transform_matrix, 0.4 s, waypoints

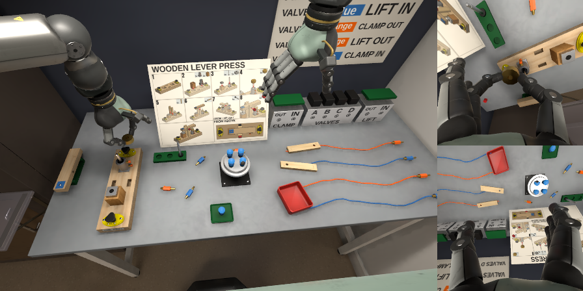R 535 -233 341, 0 0 -100, 0 100 0, 126, tips 0 -75 145, 23 74 147, 0 74 147, -23 74 147. L 573 234 168, 6 -1 -100, -87 49 -6, 24, tips 0 22 143, 23 -82 144, 0 -20 145, -23 -79 145. Base. Camera 131 -7 661, 61 -6 -79, -9 -100 0
right matrix: -1.000 0.000 -0.002 0.535 0.000 1.000 0.000 -0.233 0.002 0.000 -1.000 0.341; gripper: 0.126; thumb: 0.000 -0.075 0.145; index: 0.023 0.074 0.147; middle: 0.000 0.074 0.147; ring: -0.023 0.074 0.147
left matrix: -0.492 -0.868 0.058 0.573 -0.870 0.492 -0.014 0.234 -0.016 -0.058 -0.998 0.168; gripper: 0.024; thumb: 0.000 0.022 0.143; index: 0.023 -0.082 0.144; middle: 0.000 -0.020 0.145; ring: -0.023 -0.079 0.145
base: 0.000 0.000 0.000

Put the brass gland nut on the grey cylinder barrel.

right matrix: -1.000 0.000 -0.001 0.536 0.000 1.000 0.000 -0.233 0.001 0.000 -1.000 0.341
left matrix: 0.117 -0.989 0.089 0.562 -0.993 -0.116 0.013 0.280 -0.003 -0.090 -0.996 0.163; gripper: 0.009; thumb: 0.000 -0.002 0.134; middle: 0.000 0.016 0.127; ring: -0.023 -0.080 0.144
